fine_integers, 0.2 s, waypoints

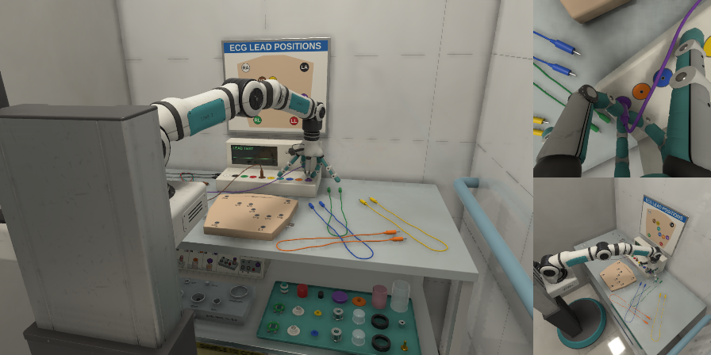R 749 -276 71, 0 5 -100, 100 -1 0, 15, tips 0 -11 129, 107 -35 134, 7 12 132, -12 17 142, -111 -36 131. Base. Camera -581 -437 570, 91 22 -35, 23 -97 -3
74876,-27626,7093,-22089,-21857,-551,1459,0,-1062,12920,10723,-3492,13432,682,1243,13163,-1226,1716,14192,-11096,-3630,13093,0,0,0

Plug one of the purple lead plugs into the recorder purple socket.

74860,-27857,6729,-22279,-22050,-121,0,0,-375,12393,10713,-3482,13458,195,203,12438,-1229,1734,14203,-11224,-3630,13055,5,-6,-4
